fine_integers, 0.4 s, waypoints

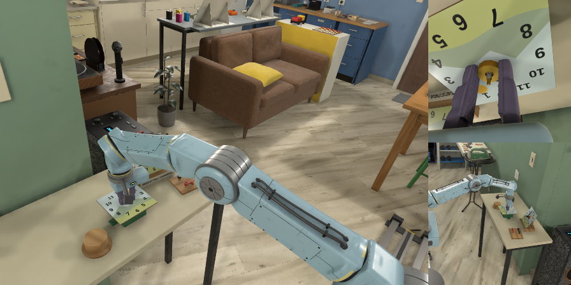R 751 144 68, -1 0 -100, 16 99 0, 22. Base. Camera 156 480 729, 53 -65 -55, -73 -68 10
75064,14378,6816,-2531,-31190,41,2226,0,0,0

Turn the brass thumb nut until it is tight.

76238,13857,6801,-15436,-27327,-2,0,1,17,-3
